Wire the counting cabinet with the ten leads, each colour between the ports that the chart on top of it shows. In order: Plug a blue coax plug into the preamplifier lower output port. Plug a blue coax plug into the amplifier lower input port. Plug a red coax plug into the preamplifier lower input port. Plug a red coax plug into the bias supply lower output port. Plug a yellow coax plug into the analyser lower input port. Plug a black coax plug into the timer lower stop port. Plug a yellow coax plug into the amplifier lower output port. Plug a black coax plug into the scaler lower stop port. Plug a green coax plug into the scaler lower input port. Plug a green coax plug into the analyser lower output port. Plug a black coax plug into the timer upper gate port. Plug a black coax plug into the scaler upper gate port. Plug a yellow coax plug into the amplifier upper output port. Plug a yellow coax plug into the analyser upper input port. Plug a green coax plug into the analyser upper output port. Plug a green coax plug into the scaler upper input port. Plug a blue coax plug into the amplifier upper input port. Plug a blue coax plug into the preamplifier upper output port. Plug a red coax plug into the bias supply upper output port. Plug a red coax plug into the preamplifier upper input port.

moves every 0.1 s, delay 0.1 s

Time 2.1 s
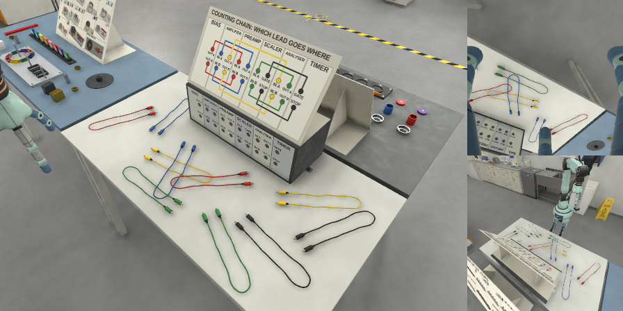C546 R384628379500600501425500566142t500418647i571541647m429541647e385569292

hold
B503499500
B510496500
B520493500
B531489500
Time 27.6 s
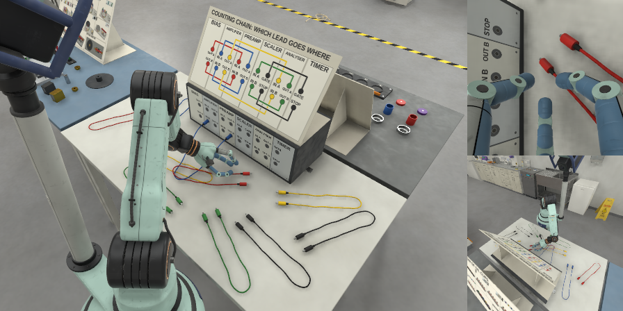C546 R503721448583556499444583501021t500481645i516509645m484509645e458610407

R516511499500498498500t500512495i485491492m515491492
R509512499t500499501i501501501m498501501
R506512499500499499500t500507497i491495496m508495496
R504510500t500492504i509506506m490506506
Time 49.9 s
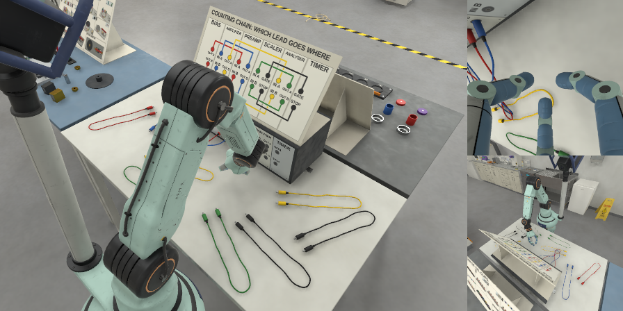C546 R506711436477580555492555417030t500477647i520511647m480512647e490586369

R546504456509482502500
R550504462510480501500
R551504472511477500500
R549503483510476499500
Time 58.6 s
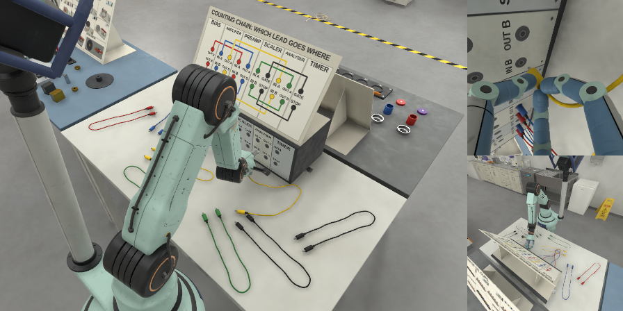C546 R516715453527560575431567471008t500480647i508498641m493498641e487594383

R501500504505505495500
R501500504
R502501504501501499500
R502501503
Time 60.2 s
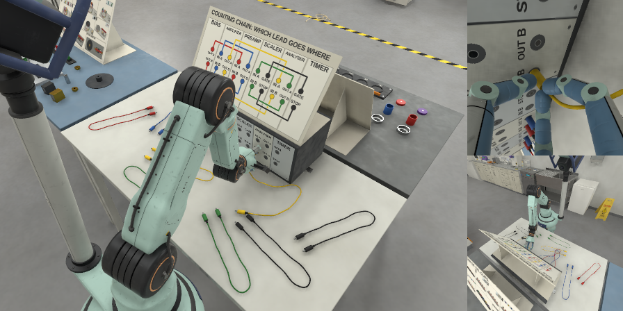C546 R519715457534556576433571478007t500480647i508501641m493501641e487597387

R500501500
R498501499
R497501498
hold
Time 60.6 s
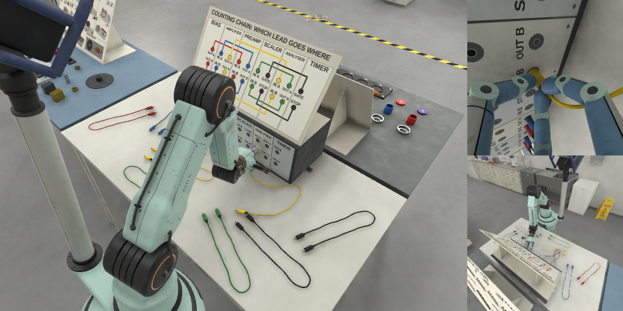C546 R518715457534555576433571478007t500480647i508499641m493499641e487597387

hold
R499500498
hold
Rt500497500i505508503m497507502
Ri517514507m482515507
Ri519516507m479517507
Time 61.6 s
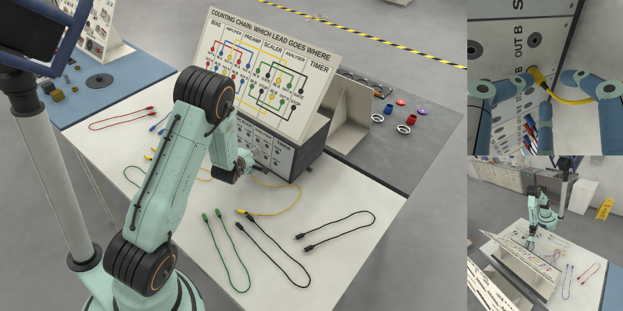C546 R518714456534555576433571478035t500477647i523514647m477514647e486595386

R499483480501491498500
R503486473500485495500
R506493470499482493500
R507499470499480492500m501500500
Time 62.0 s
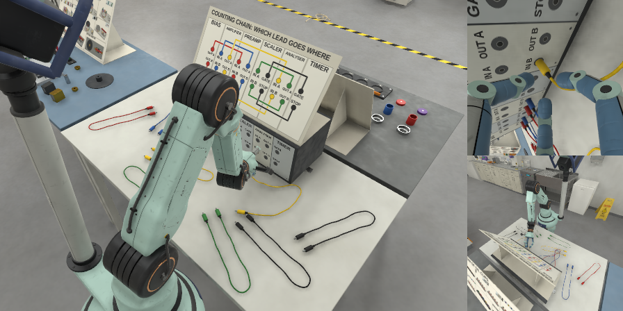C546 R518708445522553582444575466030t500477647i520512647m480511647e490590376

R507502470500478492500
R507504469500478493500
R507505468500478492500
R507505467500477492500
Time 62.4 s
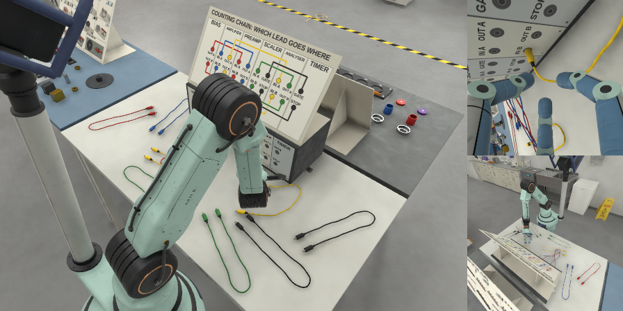C546 R520709432502552585467581451030t500477647i520512647m480512647e501592368

R507505464500476492500
R508505462501475491500
R508505459501474491500
R508506458501473492500
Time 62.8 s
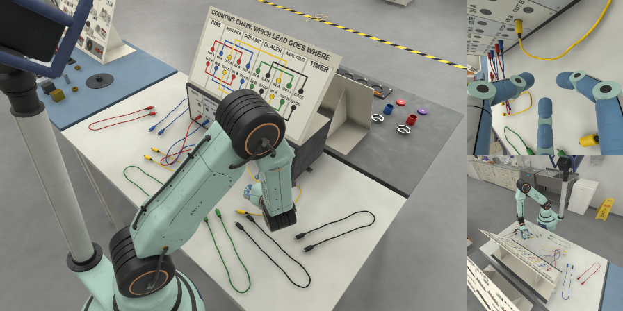C546 R522711415478553582497584446030t500477647i520512647m480512647e511595358

R508507455501472491500
R509507455501472491500
R508510459500474493500
R507513465499478495500
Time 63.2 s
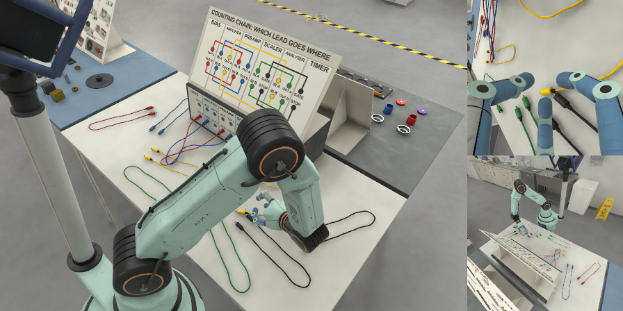C546 R525714396454556569529583452030t500477647i520512647m480512647e519599350

R505514479500486497500
R503513491500493498500
R501508498500497499500
R500503500
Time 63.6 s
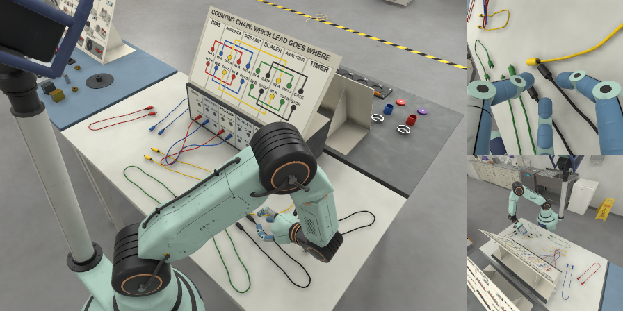C546 R526719389447557562538582457030t500477647i520512647m480512647e524604349

hold
hold
R493503506500499501500t500503499i497498499m504498499
R485506512501497501500t500512495i486492493m514491493
R485509512501497501500t500504498i495497498m505497497
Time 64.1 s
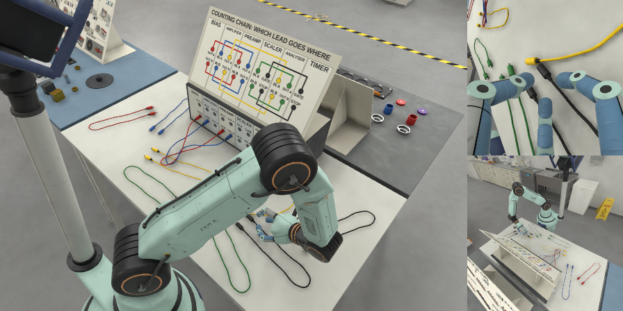C546 R524721391445557562538582458027t500479646i519511646m482511646e524605351

R490511508501498501500t500511495i486492493m514491492
R494512505501498501500t500498502i502501502m499501502
R497512503t500506498i493496497m508496497
R498510501t500493504i509505505m490506506
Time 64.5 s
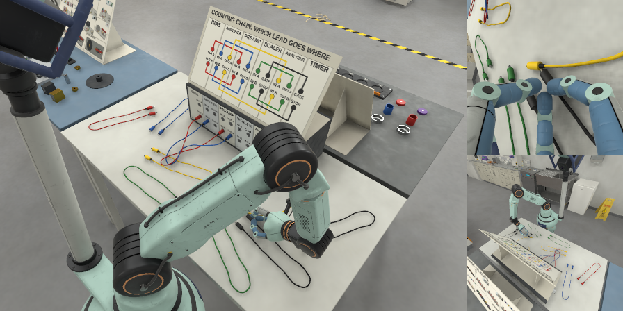C546 R520725394442555560538584460006t500487644i509505642m492504642e526609354

R499507501i507504504
Ri508505504
R499502500i506505503m493505503
Ri506506503m494506502
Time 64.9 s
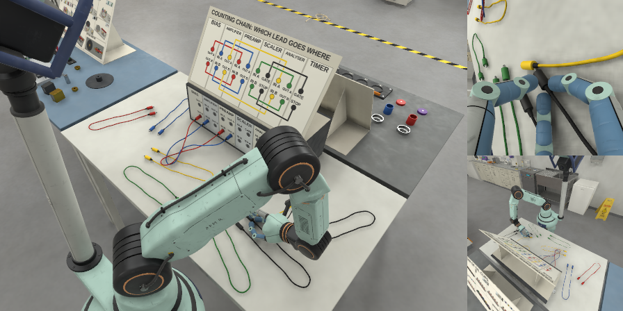C546 R519727394443555561538584460016t500481646i513506645m487505645e527610354

Ri506507503m494507503
Ri490497499m509498499
Ri481492489m519492489
Rm519492488
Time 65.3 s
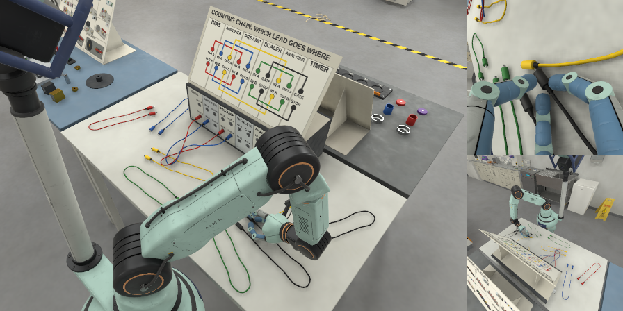C546 R519728394443555561538583460010t500481647i509503644m491503644e527611354

Ri487495491m513495491
Ri488499493m512500494
hold
hold
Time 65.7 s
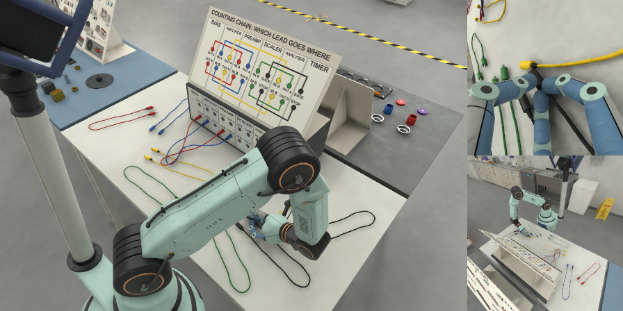C546 R519728394442555561538584460008t500481647i509500642m491500642e527611354

hold
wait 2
Ri482494487m518494487
hold
hold
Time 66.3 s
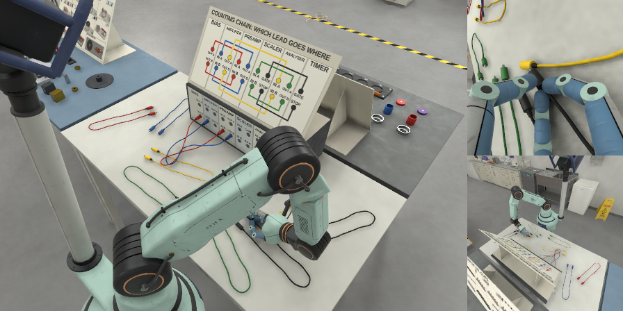C546 R519728394442555561538584460009t500480647i508499641m492499641e527611354

Ri482496488m518497488
hold
Ri482497489m518497489
hold
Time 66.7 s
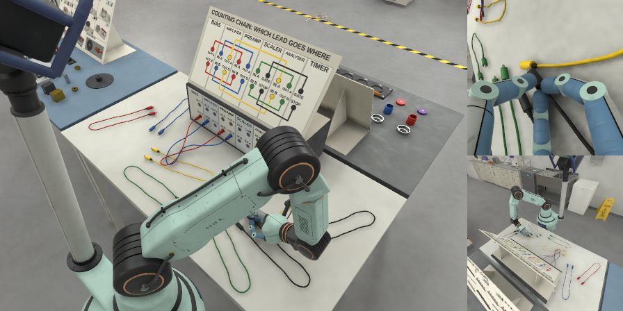C546 R519728394442555561538584460009t500480647i508499641m492498641e527611354

hold
hold
R501497500
R502494498
R505493495
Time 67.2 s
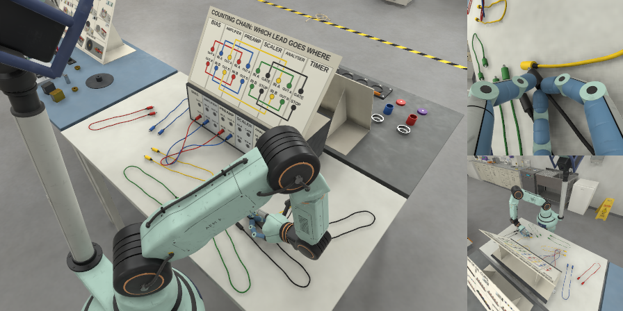C546 R519727394442555561538583460009t500480647i508499641m492498641e526610354

R508493491
R513495487
R515493485
R509482493499502500500
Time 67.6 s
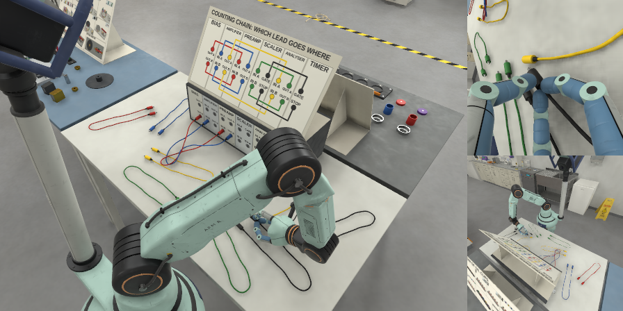C546 R524724389442555561538584460009t500480647i508499641m492498641e527609350

R503471504498506499500
R499475520496516499500
R499484532495526501500
R500492537496531504500
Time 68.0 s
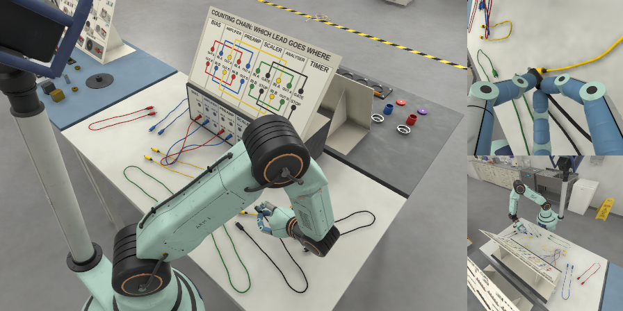C546 R525714397457559569528581448008t500480647i508499641m492498641e517597350

R500497537496532505500
R500499536497532506500
R501500533498531506500
R501500531498530506500
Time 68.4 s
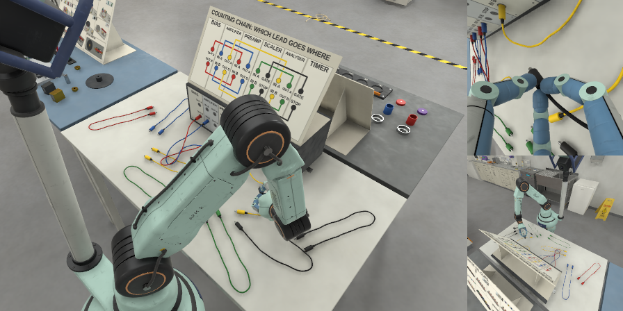C546 R527713413487560579493579439008t500480647i508498641m492498641e509592357

R501500528497528506500
R500499527498527506500
R500499526499527506500
R501499524499526506500
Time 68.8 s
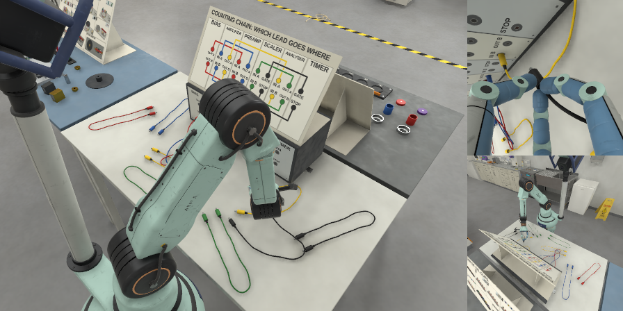C546 R528713425513562577462575446008t500480647i508498641m492498641e500589365

R501500523499525506500
R502501521499522505500
R504503519499518504500
R506505516499511502500
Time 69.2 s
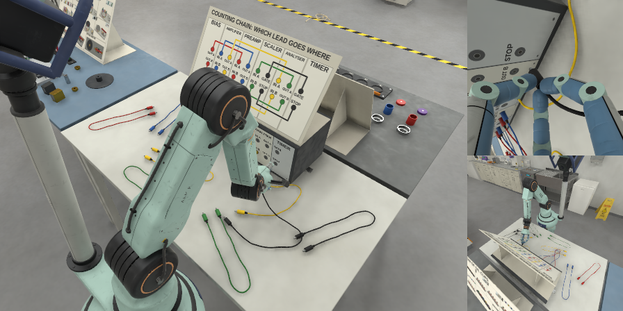C546 R530713433532565569441570461008t500480647i508498641m492498641e492589372

R505506512499506500500
R504504507
hold
hold
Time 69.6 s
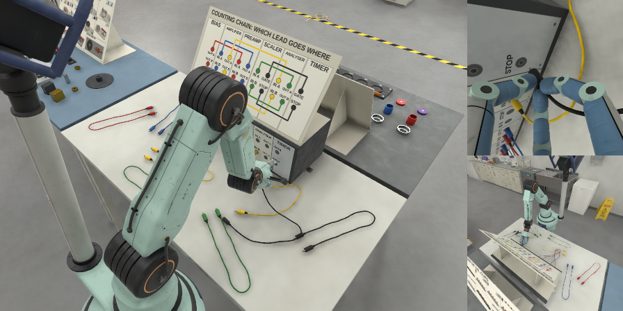C546 R531715437536566566439570463008t500480647i508498641m492498641e492590375

hold
R501500502503500497500
R502501503506501495500
R502501503506501494500
R501501502506501494500
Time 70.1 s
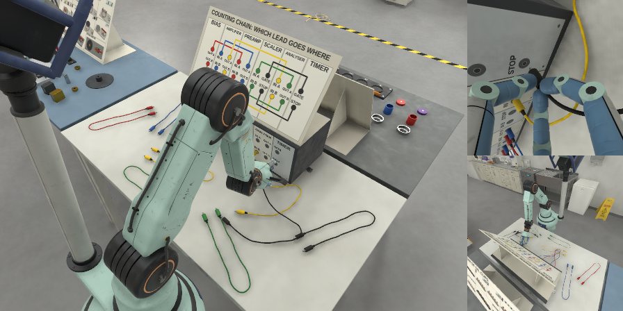C546 R532715438539560569442575468008t500480647i508498641m492498641e494593377

R501501503
R502501504
R502501504
R501501503
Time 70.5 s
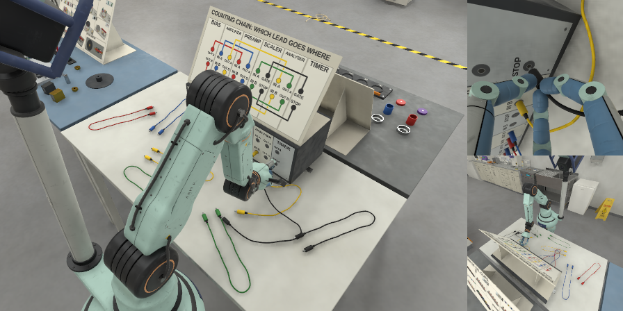C546 R533715439542556572445578471008t500480647i508498641m492498641e495595379

R502501503
R502501504
R503500504
R505499505
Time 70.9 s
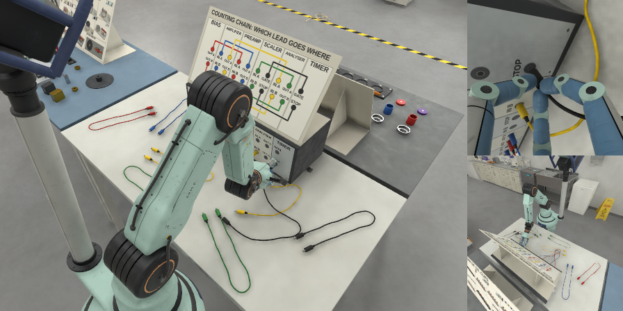C546 R534716440542556572445578471008t500480647i508498641m492498641e495596380

R506499506
R507499507
R508499508
R508499508
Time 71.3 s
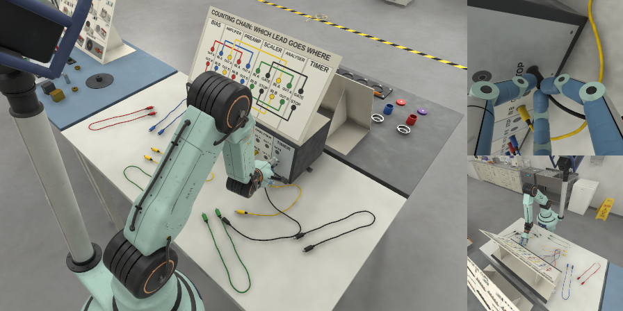C546 R535715442542556571445578471007t500480647i508499641m492499641e495596380

R507499507
R506500506
R503501503
R500501500
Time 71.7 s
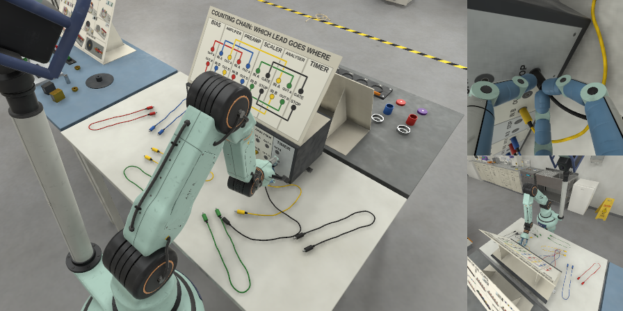C546 R535715442542556571445578471007t500480647i507501641m492501641e495596380

R498501499
R497501498
hold
hold
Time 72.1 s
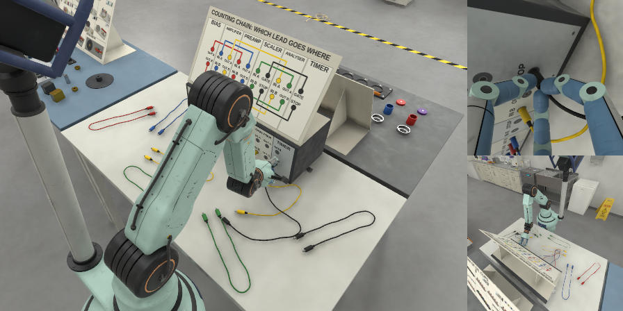C546 R535715442542556572445579471007t500480647i508498641m493498641e495596380

R499500498
hold
Rt500497500i504507503m496507503
Ri518515507m482515507
Ri520517507m480517507
Ri515514505m484515505
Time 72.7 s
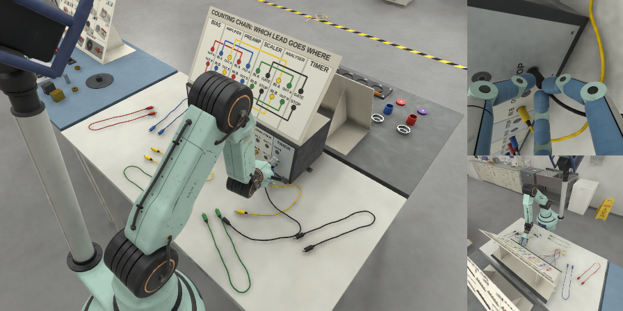C546 R535715441542556572445578471020t500478647i515506645m485506645e495596380

Ri502504501m498504501
Ri496499499m504499499
R499499499i495497499m505496499
R497492495501499500500
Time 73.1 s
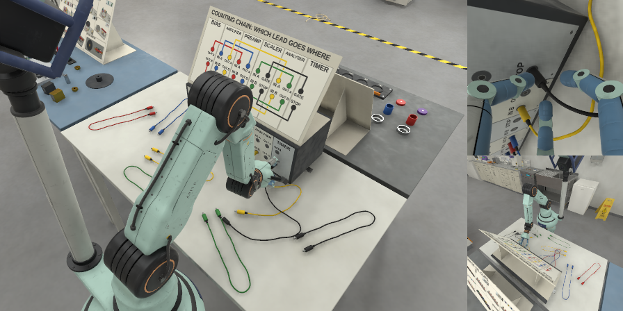C546 R535715441542556572445578471033t500477647i522513647m478513647e495596380

R496485491501497499500
R495483488501491498500i499499500
R495487487501484497500
R496492488501479496500
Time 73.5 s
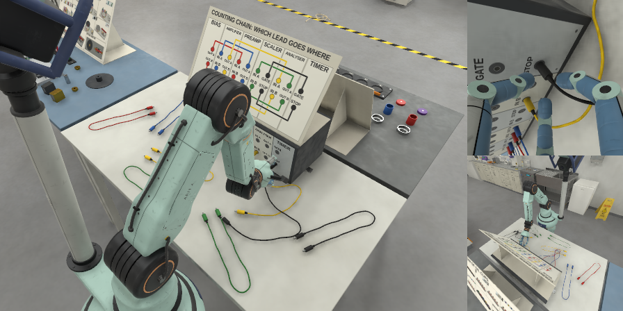C546 R532709437536554576450580467030t500477647i520512647m480511647e495591373

R496498489501476495500
R496502490501475494500
R496504490501474494500
R496504489501473495500
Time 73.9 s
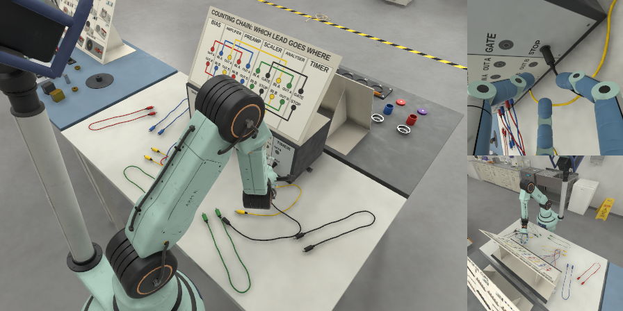C546 R530708433512551585471584454030t500477647i519512647m480511647e503593367

R497504487501472495500
R497505485502471494500
R497505485502470494500
R497504484502470494500
